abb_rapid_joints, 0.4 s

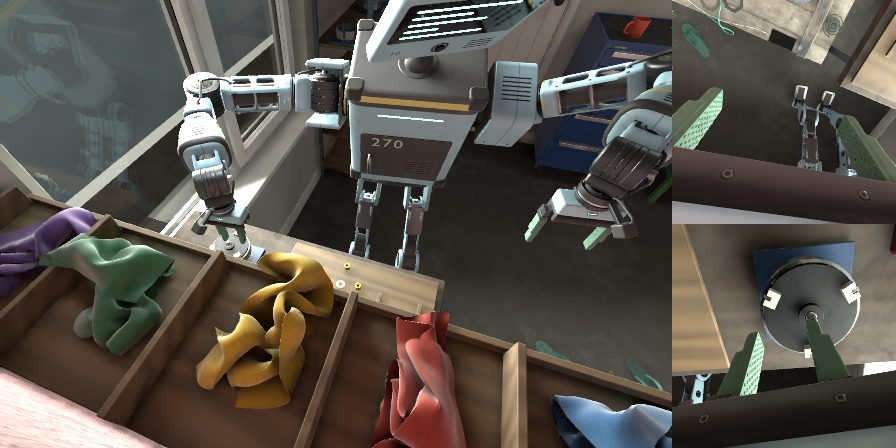R joints 129 75 -118 106 -87 80 31, 435 -440 960, 0 0 -100, -2 -100 0, 42. L joints -10 127 36 110 120 -80 38, 432 340 1122, 0 0 -100, 0 -100 0, 110. Torso joints 458. Base. Camera 940 -54 1685, -63 -12 -76, -18 98 -1
T_ROB_R: MoveAbsJ [129.3,74.5,-117.6,105.9,-87.5,79.8,31.3], vmax, fine, tool0;
T_ROB_R: g_MoveTo 41.7;
T_ROB_L: MoveAbsJ [-10.3,127.1,36.2,109.6,119.8,-79.8,37.8], vmax, fine, tool0;
T_ROB_L: g_MoveTo 110.0;
Set_torso [458.2];
Set_base [0.0,0.0,0.0];

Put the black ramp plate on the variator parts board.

T_ROB_R: MoveAbsJ [128.0,76.8,-117.4,102.9,-88.3,79.5,26.4], vmax, fine, tool0;
Set_base [-0.1,0.1,0.0];
